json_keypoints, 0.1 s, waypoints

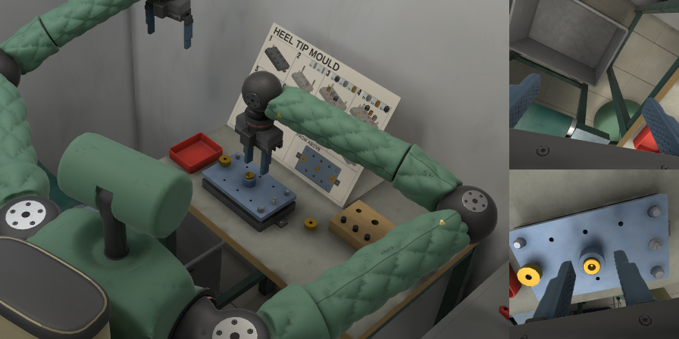R 582 35 107, 0 0 -100, -24 -97 0, 43. L 797 454 189, 0 0 -100, 0 -100 0, 110. Camera -594 -631 1283, 65 37 -66, 54 -84 6
{"right": {"points": [582.2, 35.2, 227.5, 590.0, 65.5, 107.4, 574.8, 4.4, 107.6]}, "left": {"points": [797.4, 453.9, 309.2, 797.1, 388.7, 189.3, 797.1, 518.7, 189.1]}}

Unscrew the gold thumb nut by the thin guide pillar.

{"right": {"points": [585.1, 79.6, 227.3, 593.3, 110.4, 107.4, 578.2, 49.3, 107.2]}, "left": {"points": [796.7, 453.3, 309.7, 796.6, 388.3, 189.7, 796.6, 518.3, 189.6]}}
